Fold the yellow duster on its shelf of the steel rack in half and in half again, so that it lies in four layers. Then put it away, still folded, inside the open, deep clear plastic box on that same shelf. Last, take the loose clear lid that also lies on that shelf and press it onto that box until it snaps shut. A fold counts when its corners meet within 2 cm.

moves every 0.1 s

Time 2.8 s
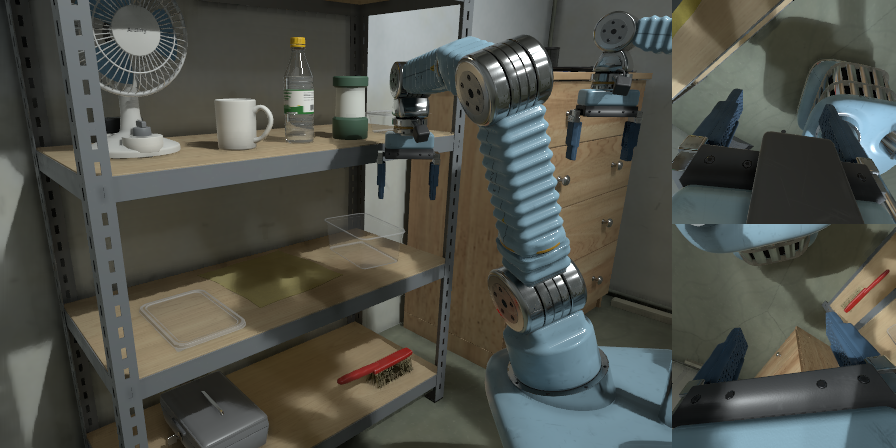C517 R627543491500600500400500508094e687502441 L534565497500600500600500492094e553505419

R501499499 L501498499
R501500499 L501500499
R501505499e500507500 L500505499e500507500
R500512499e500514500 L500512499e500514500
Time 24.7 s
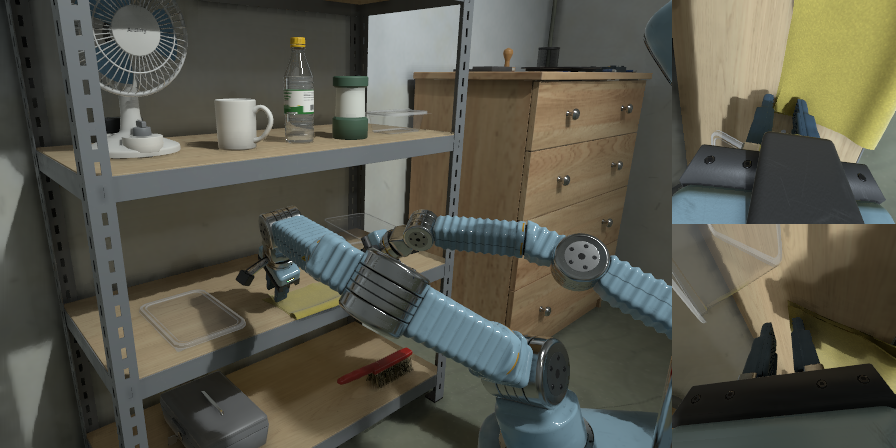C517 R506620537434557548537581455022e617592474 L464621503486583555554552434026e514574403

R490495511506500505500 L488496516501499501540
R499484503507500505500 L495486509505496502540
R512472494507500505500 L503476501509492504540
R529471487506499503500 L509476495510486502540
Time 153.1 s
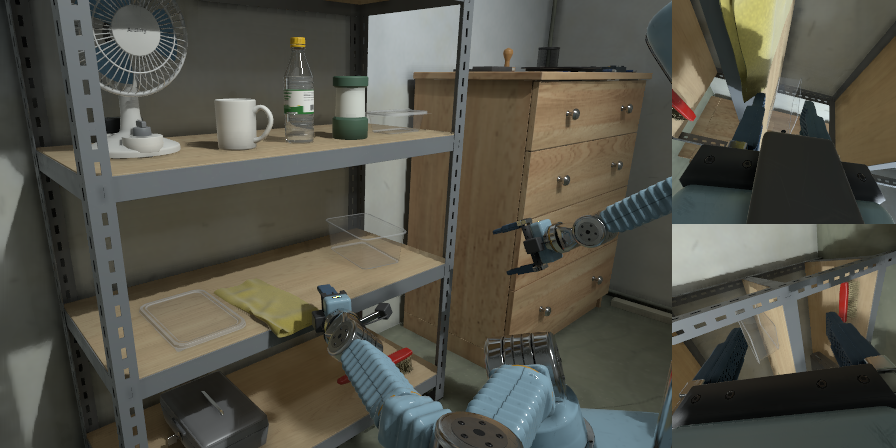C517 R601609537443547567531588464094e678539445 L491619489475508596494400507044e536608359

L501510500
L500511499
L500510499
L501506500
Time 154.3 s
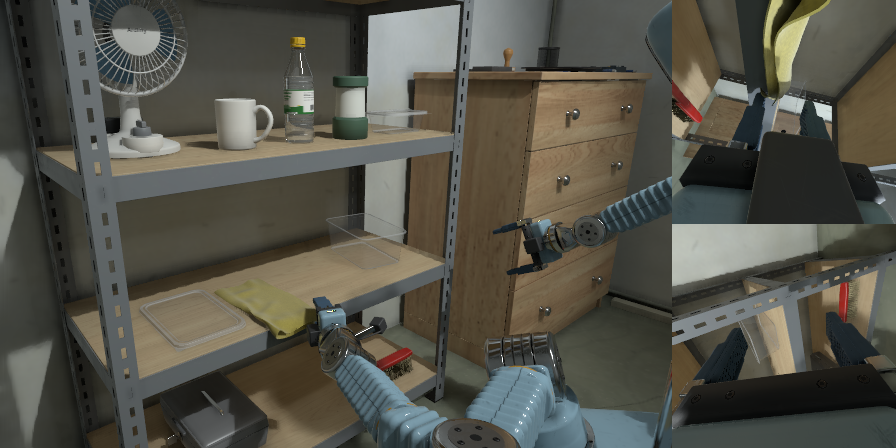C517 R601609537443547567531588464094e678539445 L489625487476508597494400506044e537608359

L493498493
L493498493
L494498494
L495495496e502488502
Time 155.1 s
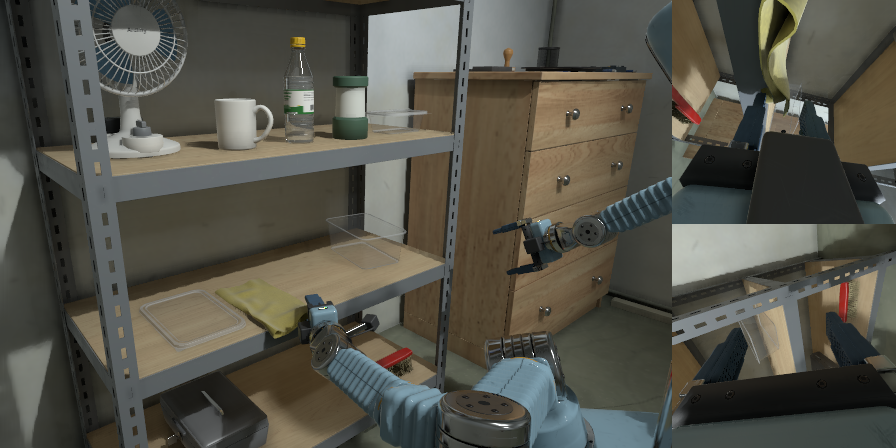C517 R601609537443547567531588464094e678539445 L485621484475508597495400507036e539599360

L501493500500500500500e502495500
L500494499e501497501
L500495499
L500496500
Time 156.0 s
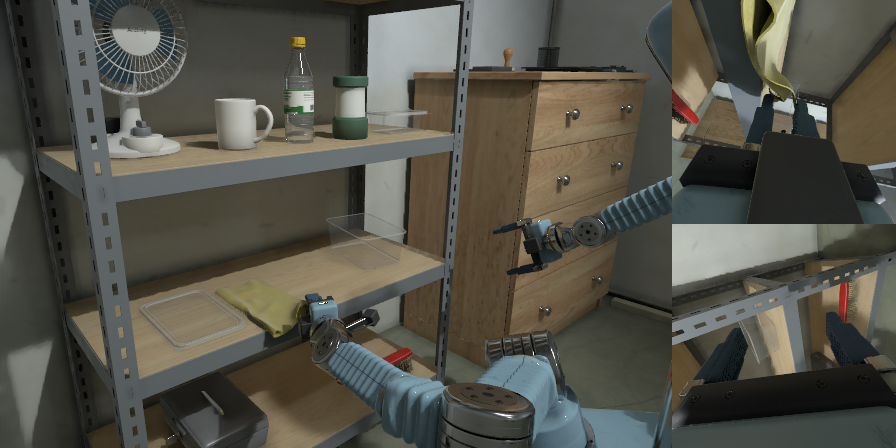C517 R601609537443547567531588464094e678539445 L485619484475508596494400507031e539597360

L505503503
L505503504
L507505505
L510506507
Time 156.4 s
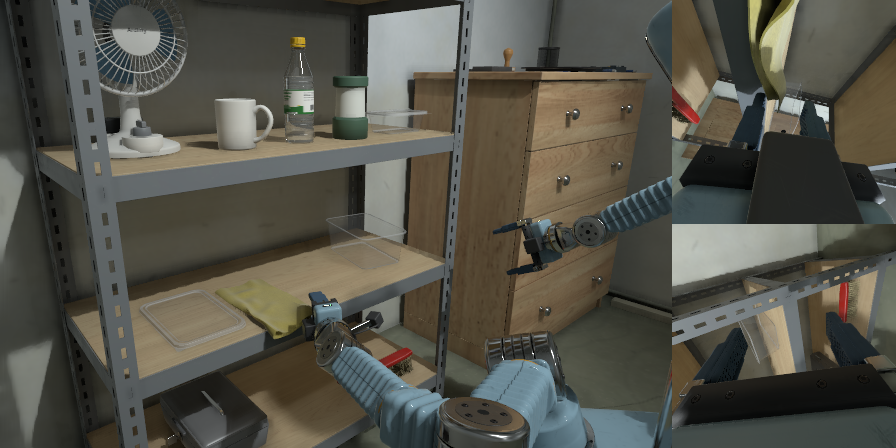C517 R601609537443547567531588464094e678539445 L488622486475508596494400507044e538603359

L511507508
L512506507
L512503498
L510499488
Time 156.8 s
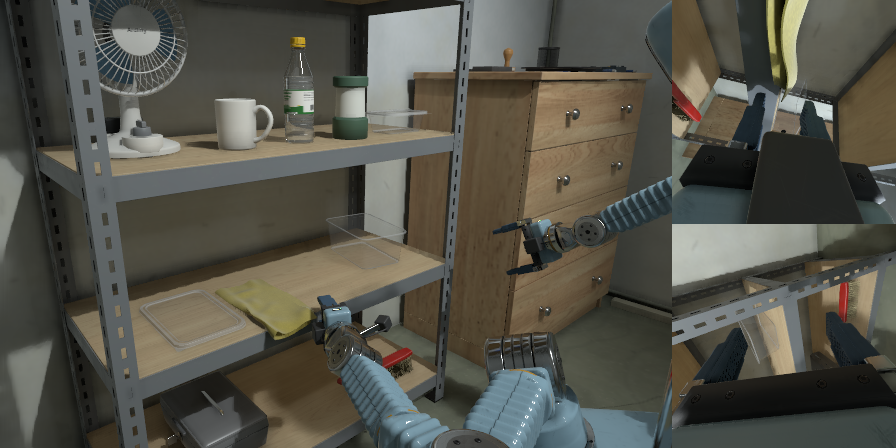C517 R601609537443547567531588464094e678539445 L492625488475508596494400507044e537612358

L507495483
L502492482
L495488483
L488484484
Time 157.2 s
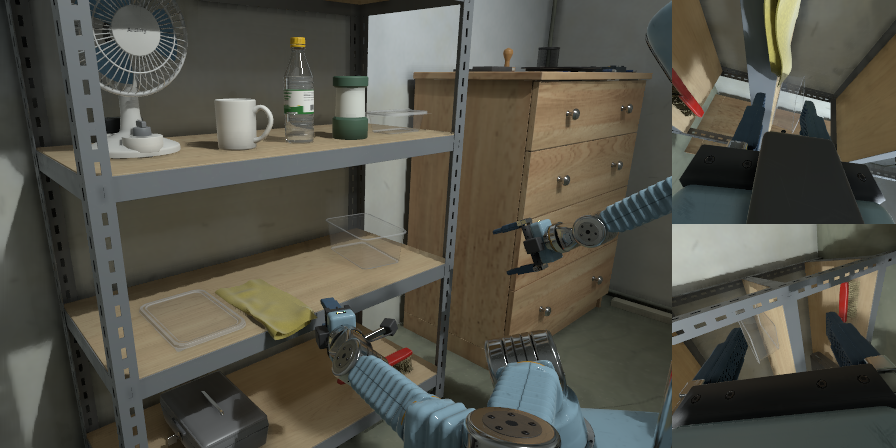C517 R602609537443547567531588464094e678539445 L493622481475508596494400507044e546600356

L485482484
L486483485
L491489490
hold
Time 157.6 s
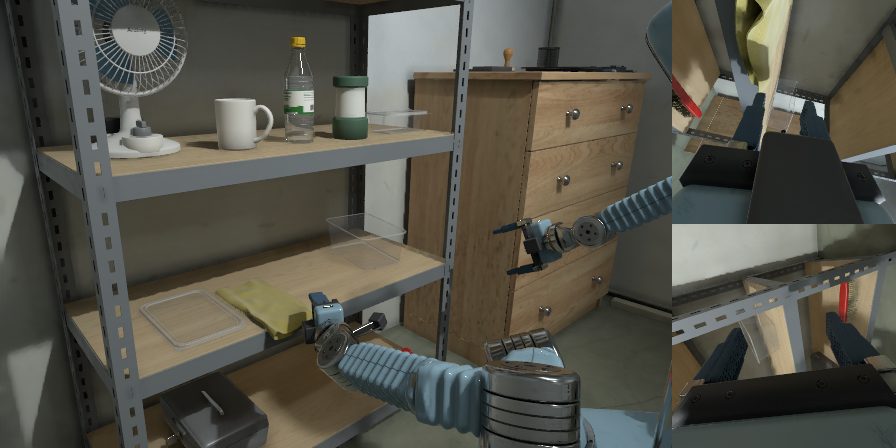C517 R601609537443547567531588464094e678539445 L488616475475508597494400507044e550587359

hold
hold
L505505503500500500488
L510512506
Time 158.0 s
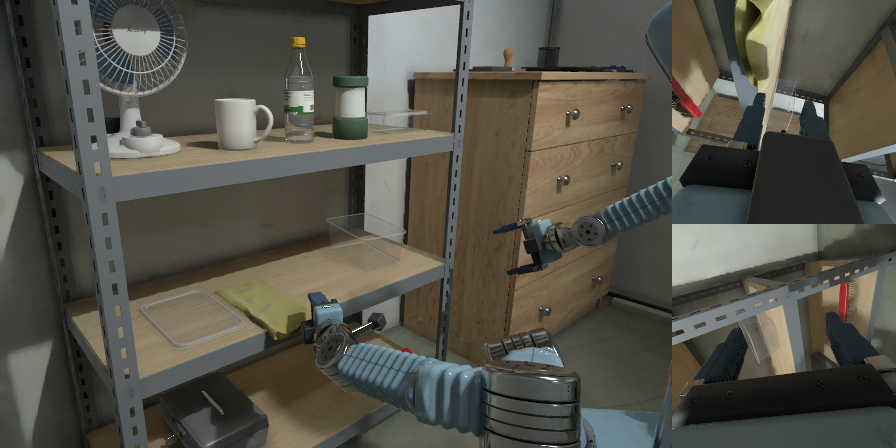C517 R601609537443547567531588464094e678539445 L488617476475508596494400507037e549588359

L512515507
L511514506
L507508504
hold
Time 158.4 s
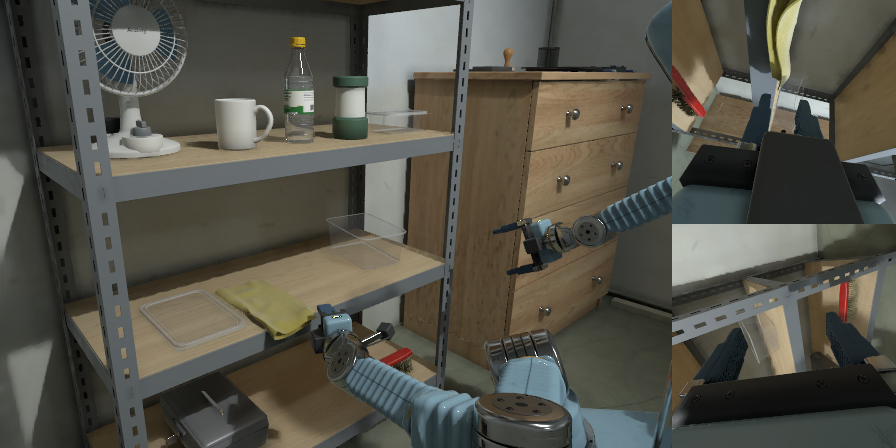C517 R601609537443547567531588464094e678539445 L492623478475508596494400507032e547597356

L501499500
hold
hold
L497498500
L494497501
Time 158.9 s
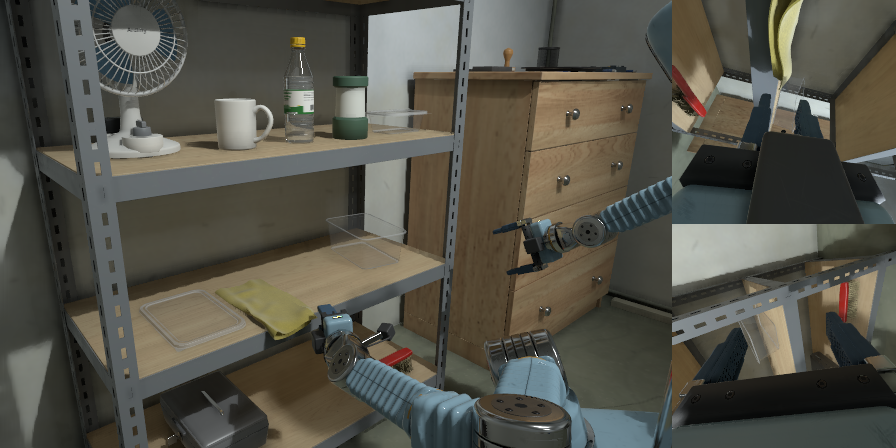C517 R601609537443547567531588464094e678539445 L492623478475508596494400507032e547597356

L492497502501500501500
L492497503
L492498505
L492497508500500500492
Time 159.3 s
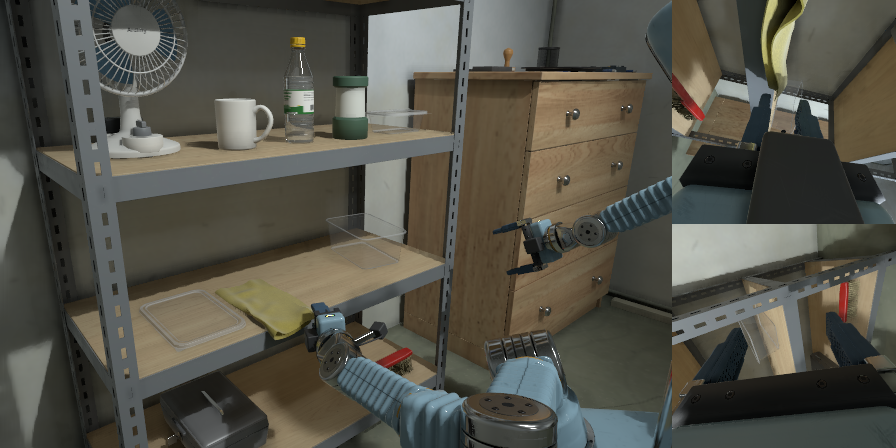C517 R601609537443547567531588464094e678539445 L488623480475507597495400506032e544598357

L493495508
L495493507500500500490
L496494504
L497496503500500500486
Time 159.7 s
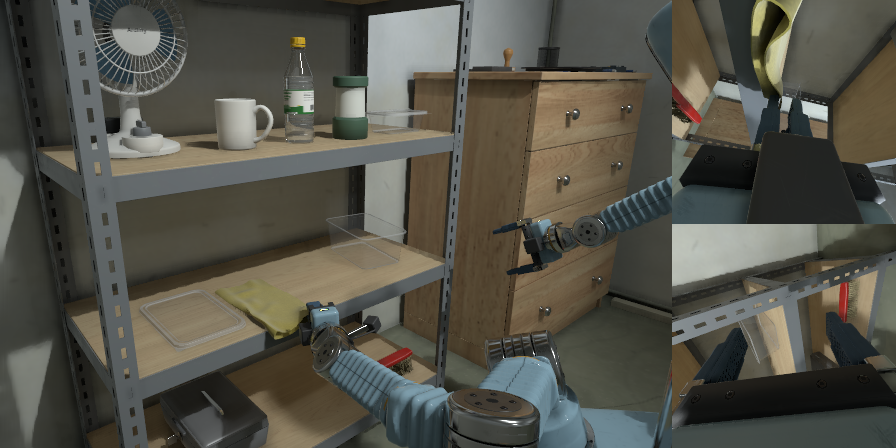C517 R601609537443547567531588464094e678539445 L486621483475507597495400506014e540598359

L499499501
hold
L501500500
L501500500
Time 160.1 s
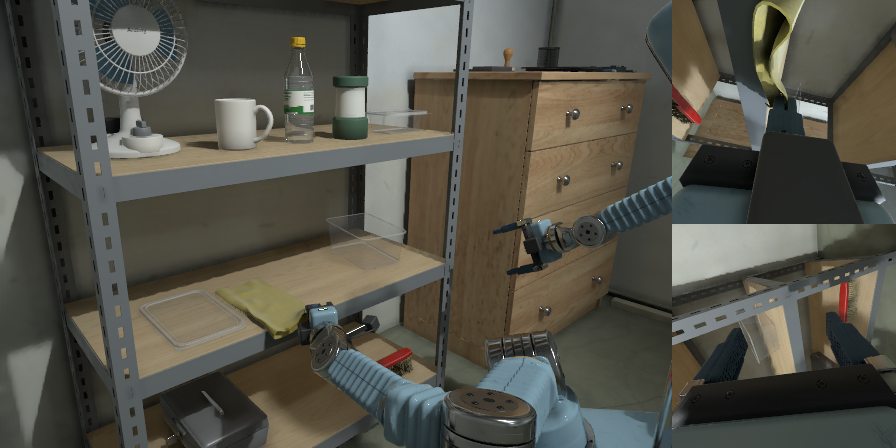C517 R601609537443547567531588464094e678539445 L485621483475507597495400506002e540598359

hold
hold
hold
L504499502
L507499504
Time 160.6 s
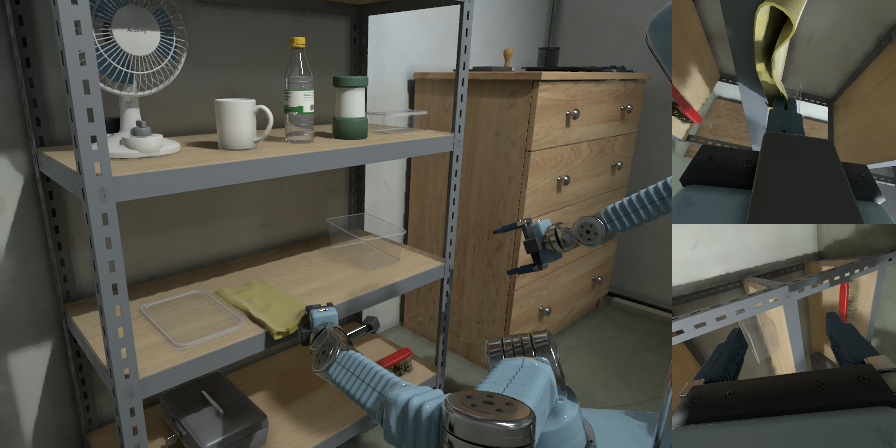C517 R601609537443547567531588464094e678539445 L486622483475507597495400506002e539599359

L508498505
L508497505
L509498505
L509499505499499499500
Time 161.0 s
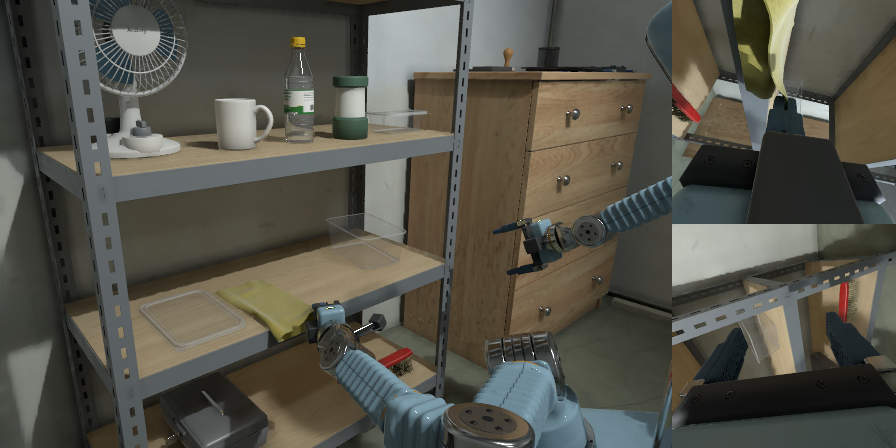C517 R601609537443547567531588464094e678539445 L489622485475507597495400506002e539604358

L506498503
L503498501500500500500
hold
hold
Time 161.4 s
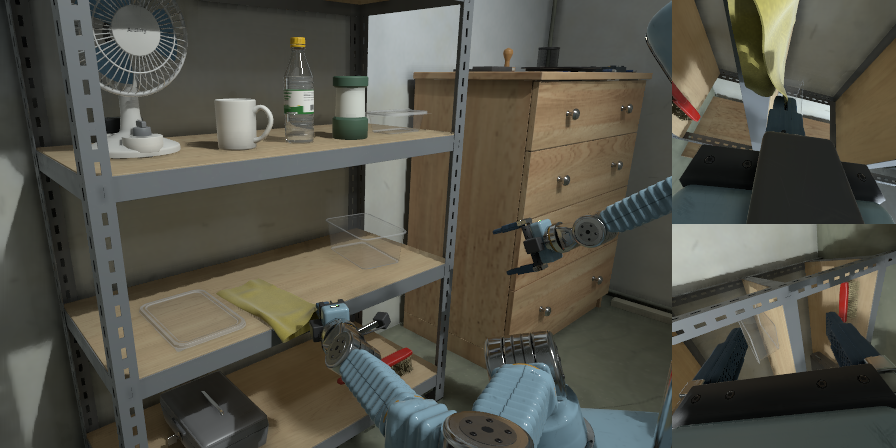C517 R601609537443547567531588464094e678539445 L491622486475508596494400507002e539606358

hold
L502498500
L503498501500500500516
L503497501
L502496500
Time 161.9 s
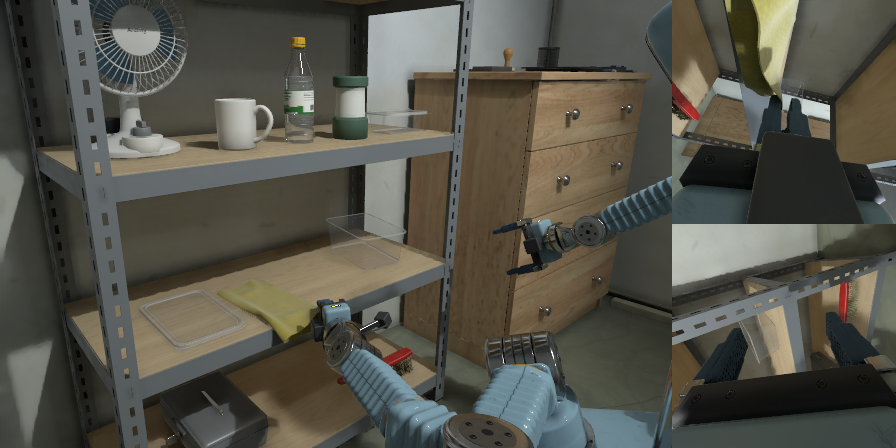C517 R601609537443547567531588464094e678539445 L491622487475508596494400507018e539606358

L501495500
L500494499
L502495493
L504497486
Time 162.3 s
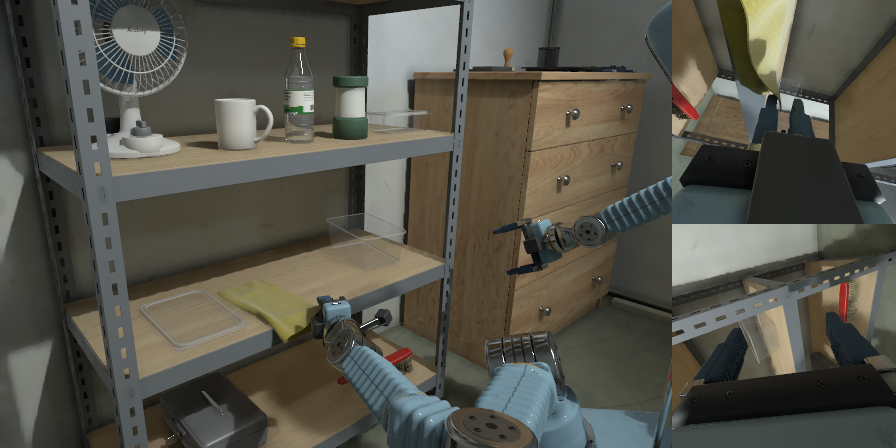C517 R601609537443547567531588464094e678539445 L491620485475508596494400507018e540604358

L505499483e521477497
L503497484499500500500e521471499
L493484490494497496500
L480473497489494492512
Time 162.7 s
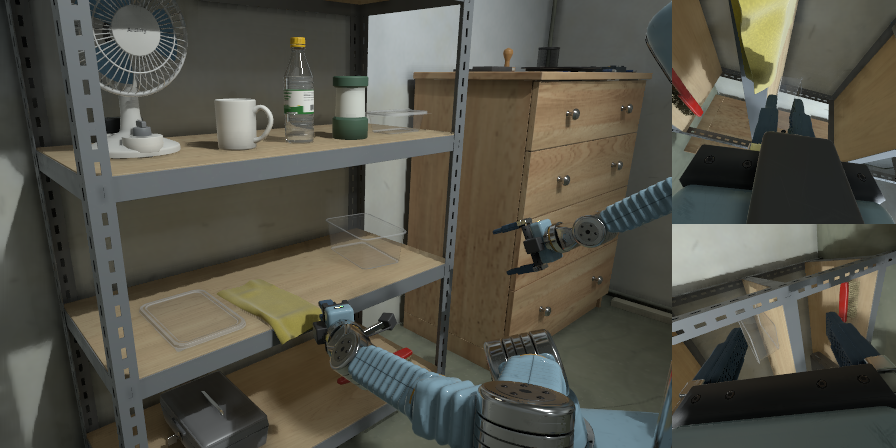C517 R601609537443547567531588464094e678539445 L491618479473512596492401510018e549590358

L470475510484493492500
L464484520481493493500
L460493528479492494500
L458498532478492495500
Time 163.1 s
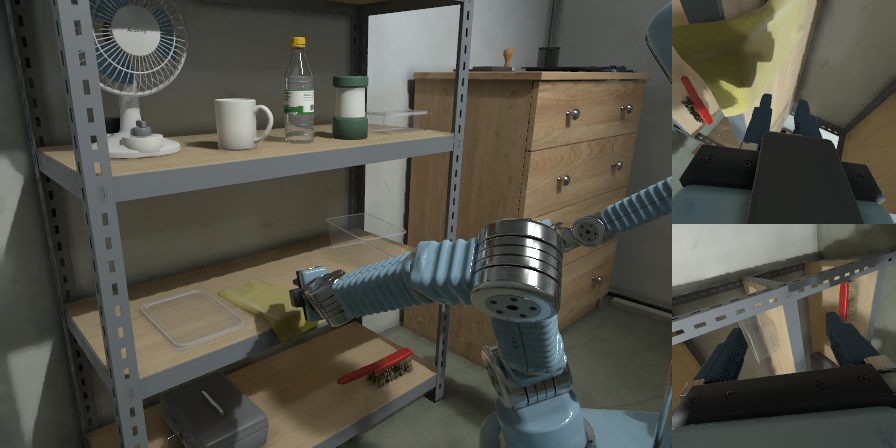C517 R601609537443547567531588464094e678539445 L477611486467539586479408534030e551554388

L458502533479493496500
L461504531482493496500
L466507530486494496500
L471509529489496497500
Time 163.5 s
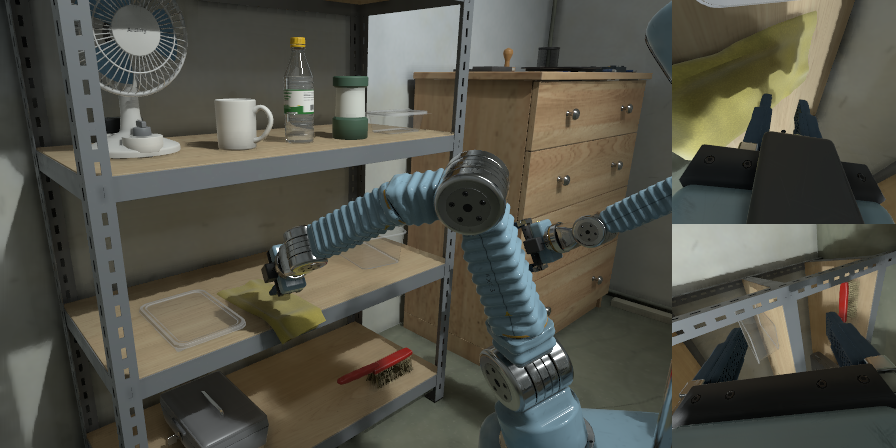C517 R602609537443547567531588464094e678539445 L461614499464562569469422554030e546543424

L473510528491497497500
L476509526493497497500
L485505517496498499500
hold
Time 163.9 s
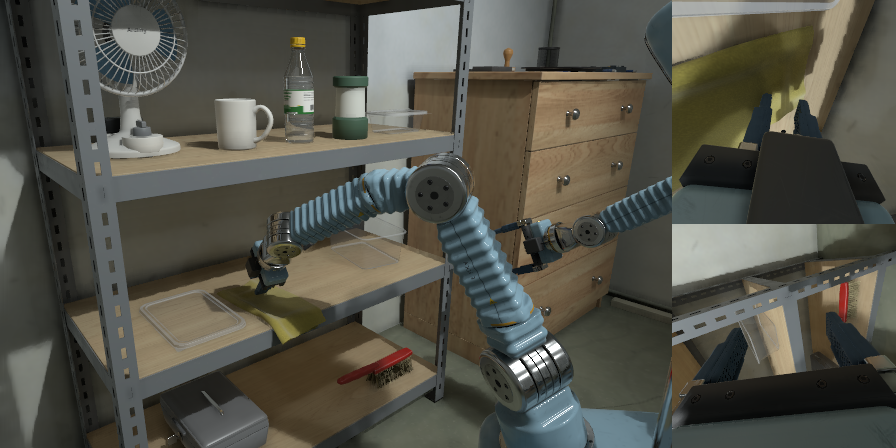C517 R601609537443547567531588464094e678539445 L452619510465571561464430561030e540546443

hold
hold
hold
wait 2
L500497498
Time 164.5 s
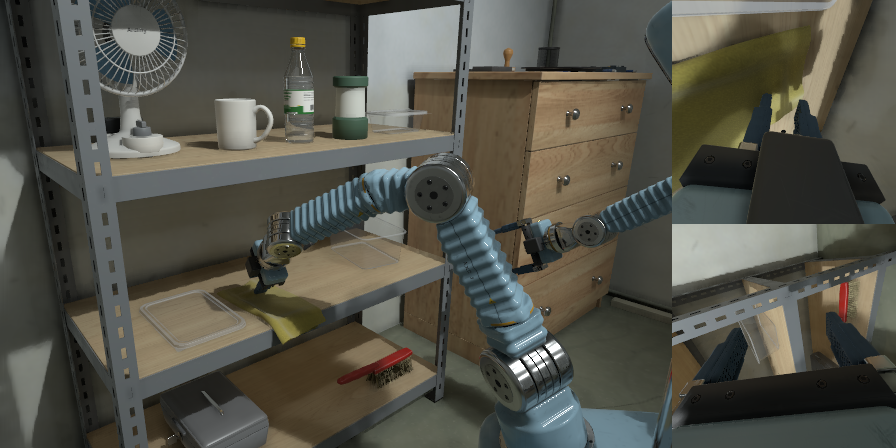C517 R601609537443547567531588464094e679539445 L452619510464571561464429561030e540546443

hold
L500497499
hold
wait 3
L501501499
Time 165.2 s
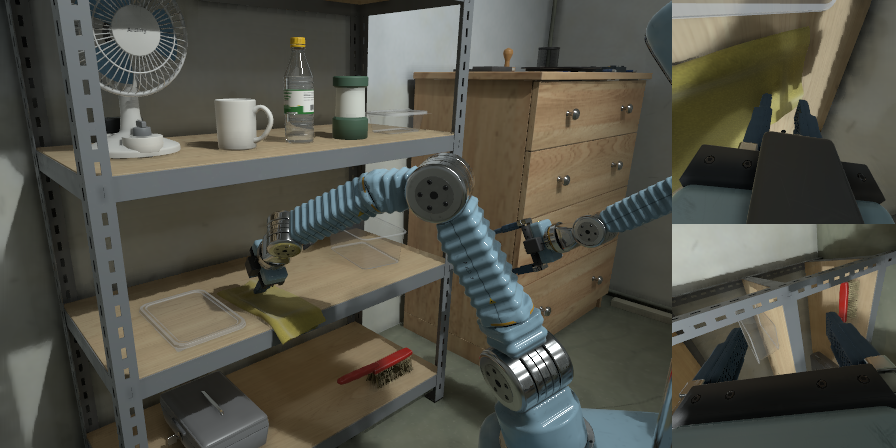C517 R601609537443547567531588464094e679539445 L452619510464571561464429561030e540546443

L501503499
L501503500
L501502500
L501503500
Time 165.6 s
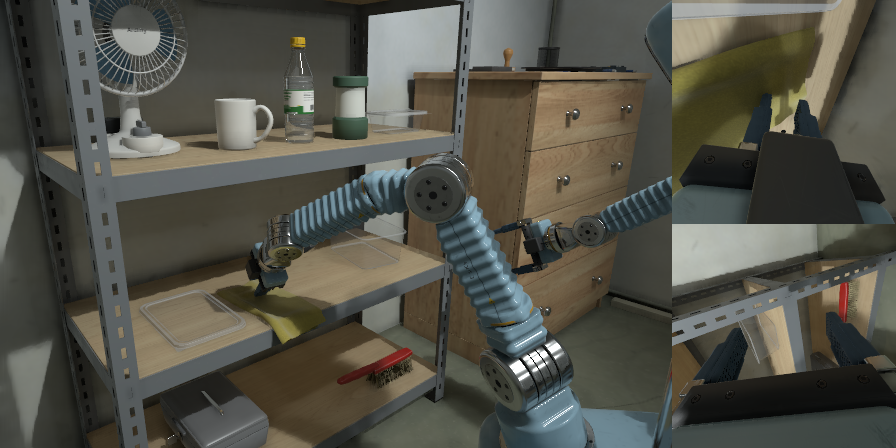C517 R601609537443547567531588464094e679539445 L452621510464571561464429561030e540546444

L501503499
L501503500
L500498500
hold
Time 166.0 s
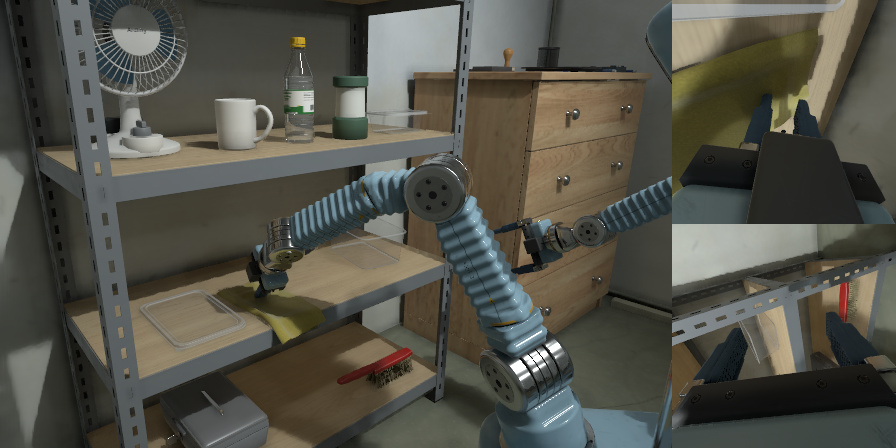C517 R602609537443547567531588464094e678539445 L452621510464571561464429561029e540546444

hold
hold
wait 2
L498498502
L496499505
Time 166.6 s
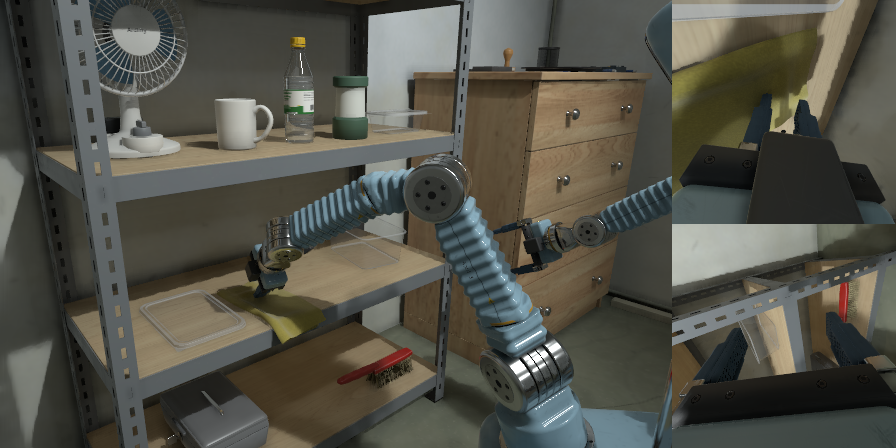C517 R601609537443547567531588464094e678539445 L452621510464571561464429561030e540547445

L494499507
L495497507
L496489504500499500500
L499480501
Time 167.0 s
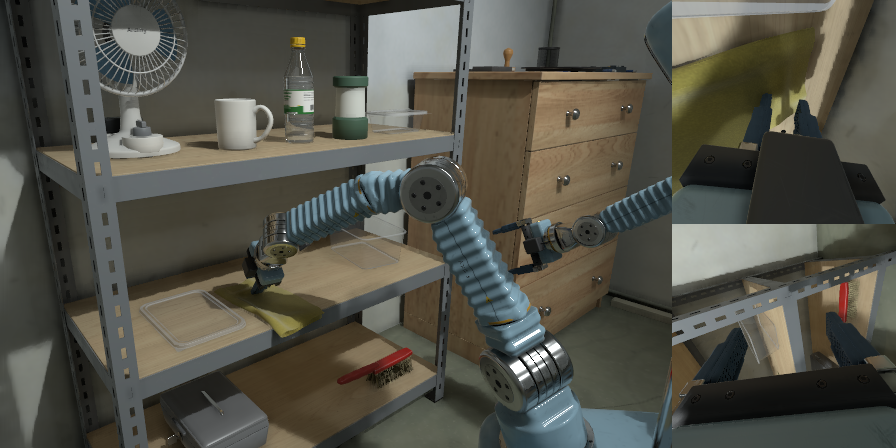C517 R601609537443547567531588464094e678539445 L450619513464571560464430561030e539548448

L500482499
hold
L500497499
hold
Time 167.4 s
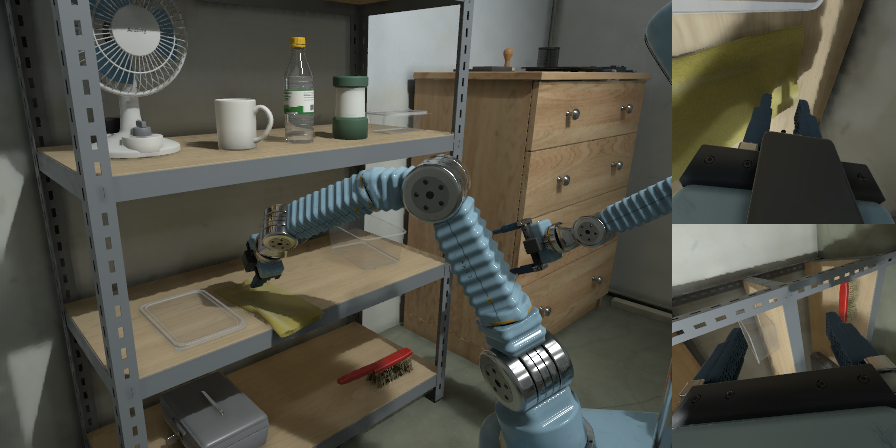C517 R601609537443547567531588464094e679539445 L450616513464571561464429561030e540547446

hold
L516491487506494499526
L531486474511489497500
L539483465513489498500
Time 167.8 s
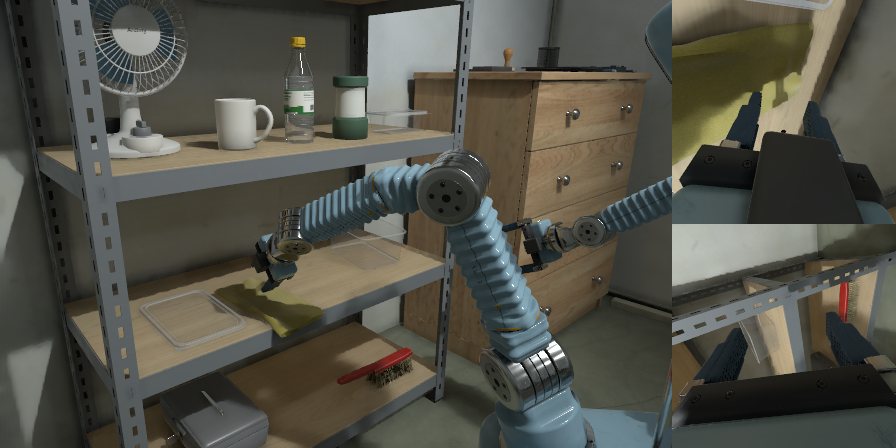C517 R601609537443547567531588464094e679539445 L457613506459565564457425550056e544544434

L538488464510493500500
L537490462508497503500
L536493461507501504500
L536495459507503505500
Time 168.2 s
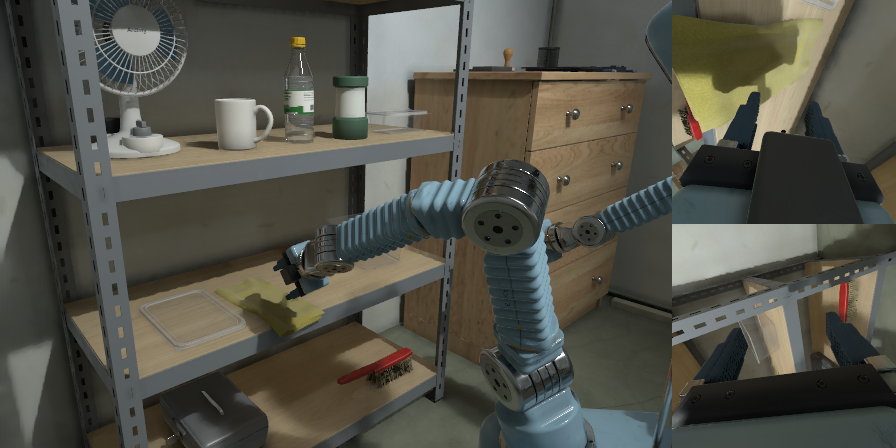C517 R601609537443547567531588464094e678539445 L472610490454555569459418539056e554544406

L534497459507504506500
L529503463509506508500
L522512467512509510500
L516521472516513511500
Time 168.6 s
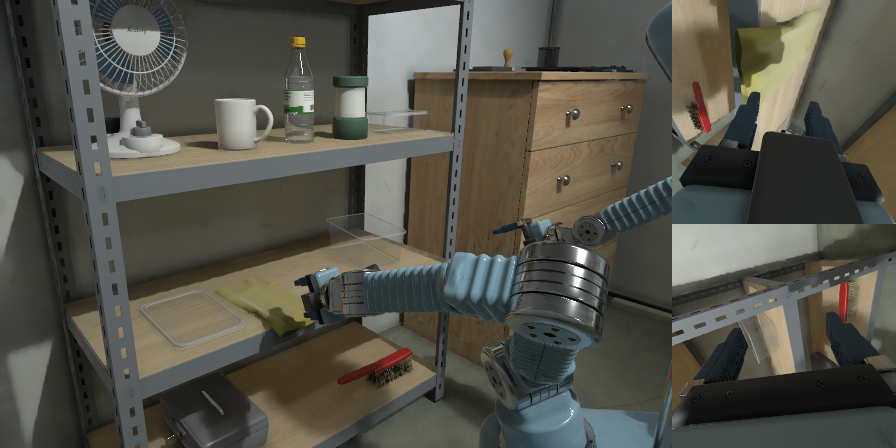C517 R601609537443547567531588464094e678539445 L483613475455538581473408529056e560561374

L513525477517514511500
L508519487512510507500
L504507496
hold
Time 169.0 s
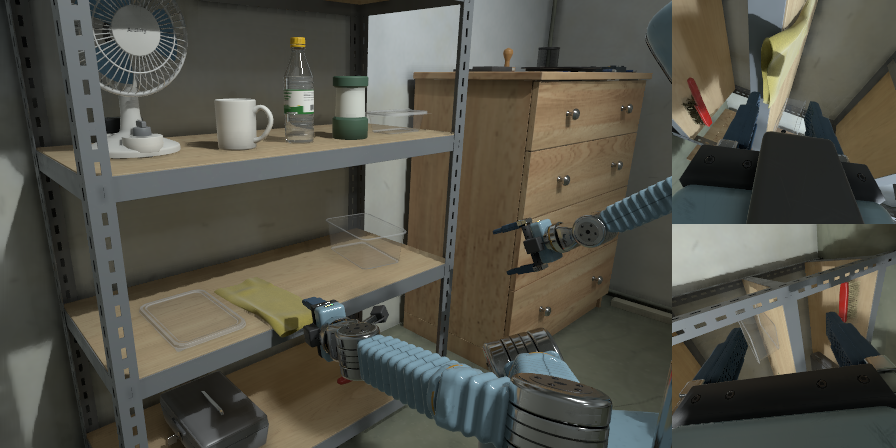C517 R602609537443547567531588464094e678539445 L486619471463523590484403518056e555590356

hold
hold
L493507505501498502500
L486516510502496503500
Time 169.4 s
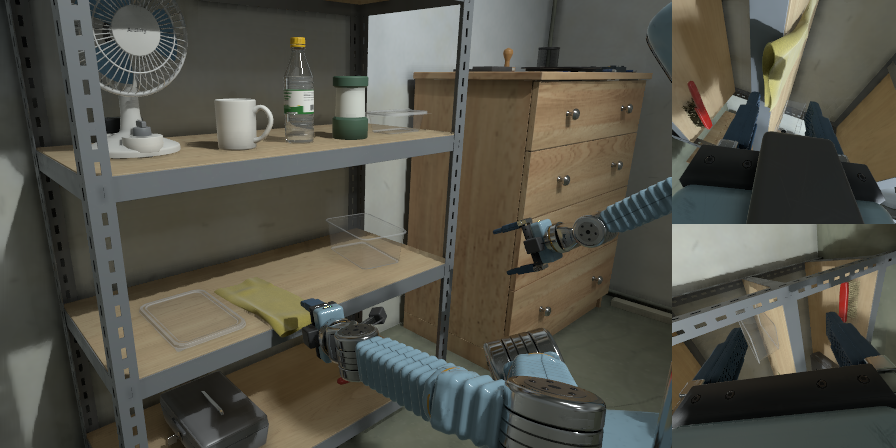C517 R601609537443547567531588464094e678539445 L484622472461522589485403517056e554591356

L485516515501497503500
L488509515500498502500
L490503516
L492500515
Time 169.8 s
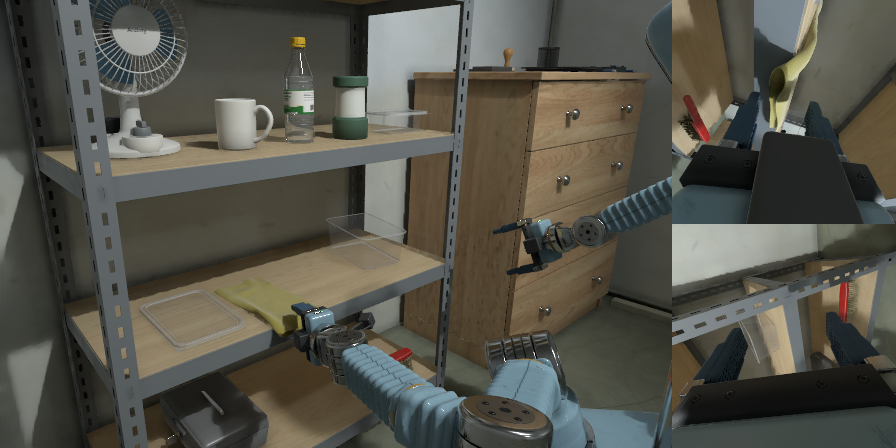C517 R601609537443547567531588464094e678539445 L479626479458520589487402516056e543599357

L495495510
L499490503500499500484
L502488499
L502489498500500500482
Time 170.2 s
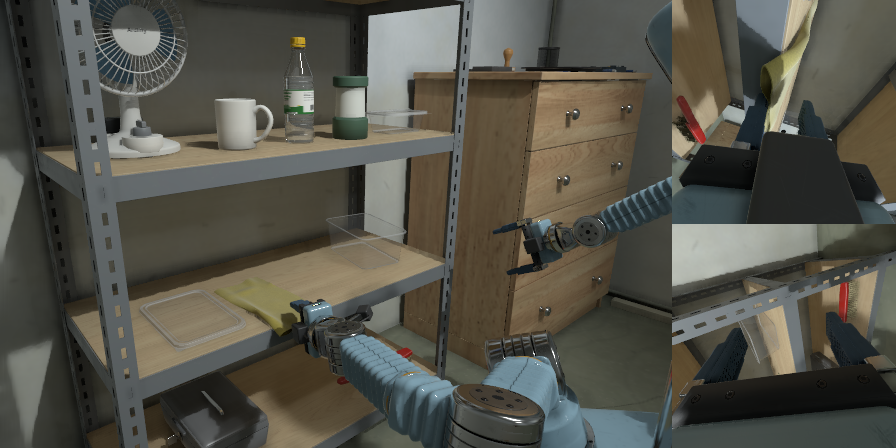C517 R601609537443547567531588464094e678539445 L478623480458520588487402516033e541597359

L501489498
L501489499501500500490
L499494502
L497499504500500500482
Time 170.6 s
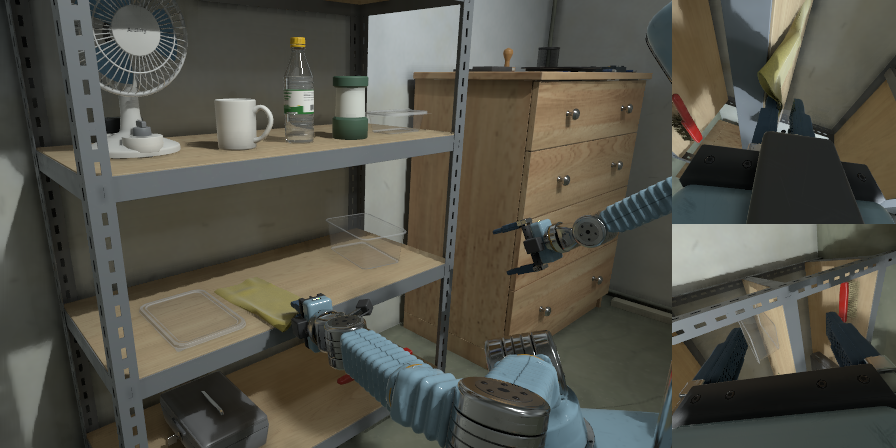C517 R601609537443547567531588464094e678539445 L478620480458520588486402516011e542595360

L498502503
L500502500
L501503499
L501502499
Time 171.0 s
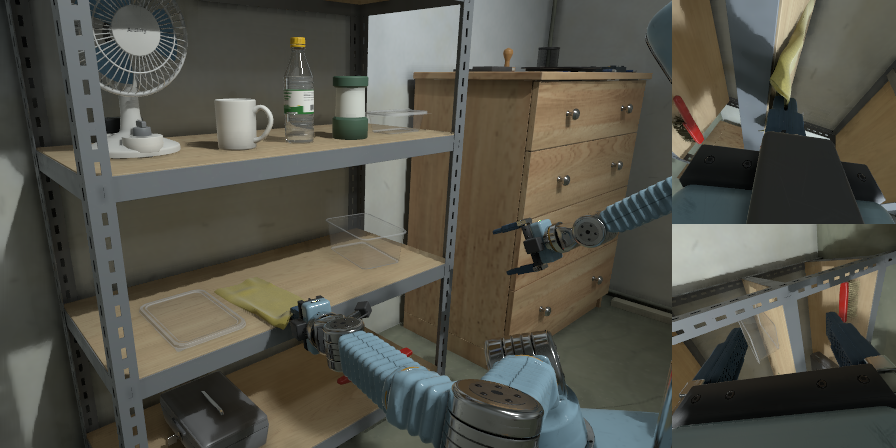C517 R601609537443547567531588464094e678539445 L477622481458520588486402516003e540596360

L501501499
hold
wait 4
L500499501
hold
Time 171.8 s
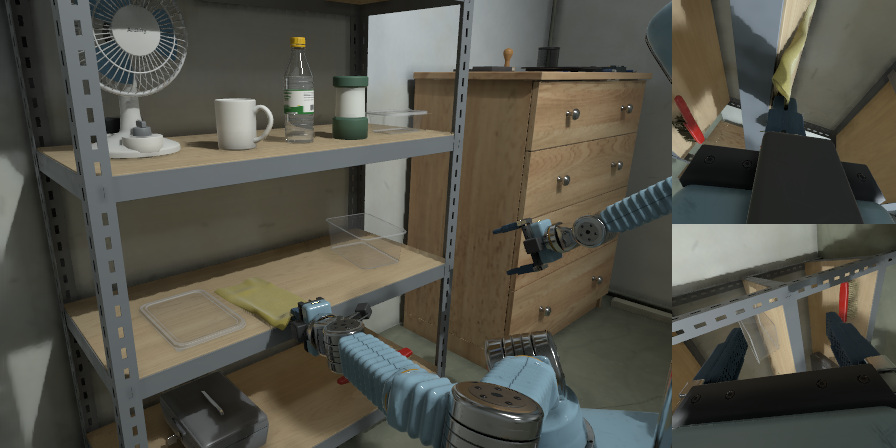C517 R601609537443547567531588464094e678539445 L478622481458520588486402516003e540596360

hold
hold
L502487497497500498500
L504476494495501495500
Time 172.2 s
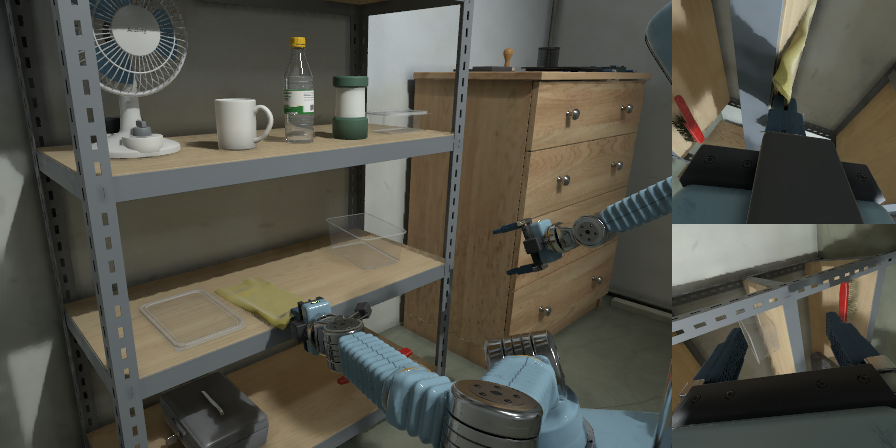C517 R601609537443547567531588464094e678539445 L478621480458522588485403517003e541593360

L506472491493501494500
L508474489493500494500
L511476486493500494500
L513476484493500494500
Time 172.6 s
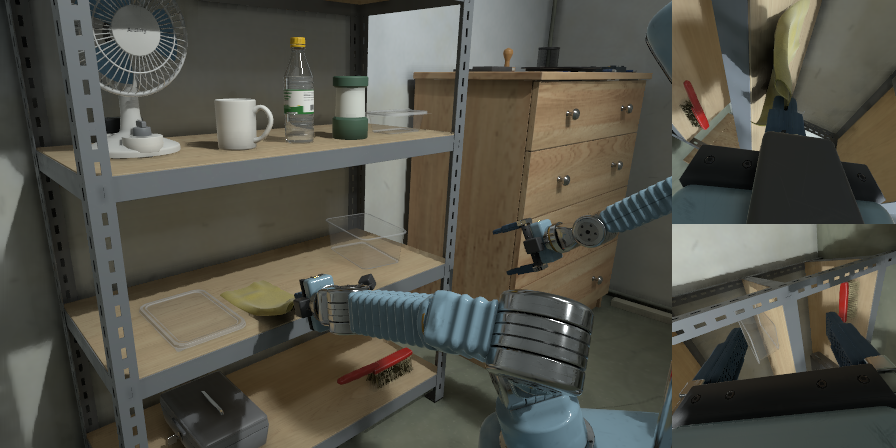C517 R601609537443547567531588464094e678539445 L481611476461534585477407527003e556569368

L514477482493501494500
L515478481493501493500
L515478481492500493500
L514479482493500494500
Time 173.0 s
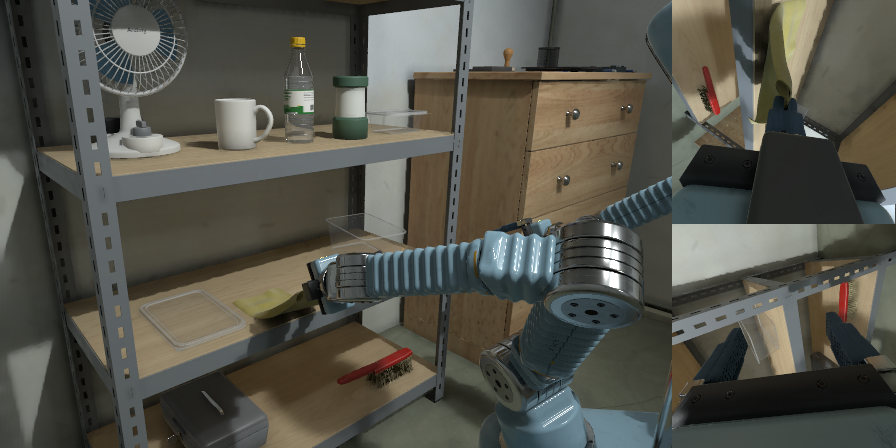C517 R601609537443547567531588464094e678539445 L487602468464547581468412537003e573555379

L510485488495500496500
hold
hold
hold
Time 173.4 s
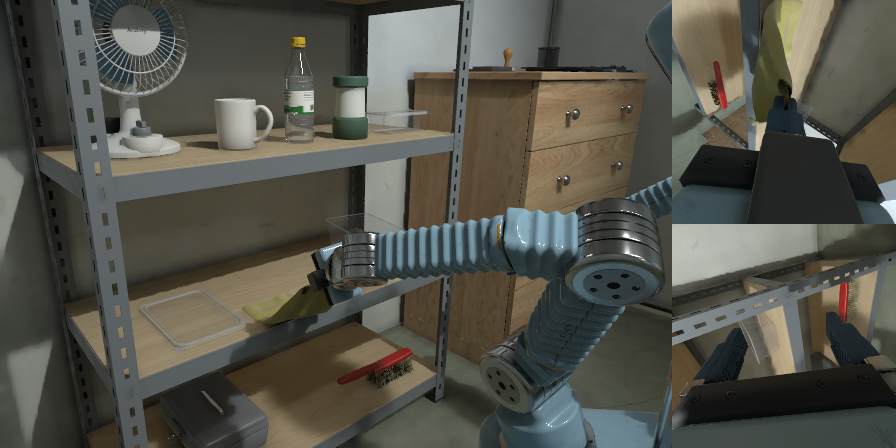C517 R601609537443547567531588464094e678539445 L489599466466552579465415540003e578552383

hold
hold
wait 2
L504498494
L506497492500501500500
